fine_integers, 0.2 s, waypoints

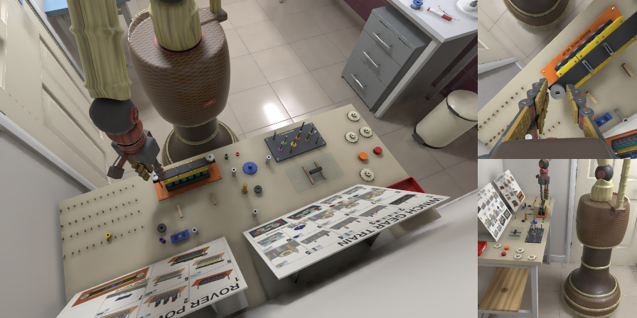R 421 -314 105, 0 0 -100, 79 61 0, 30. Base. Camera 812 -298 774, -38 29 -88, 57 82 2
42067,-31358,10539,-13782,-28196,17,3020,0,0,0

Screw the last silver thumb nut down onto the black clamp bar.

42123,-31379,10529,-13952,-28152,15,47,58,62,1
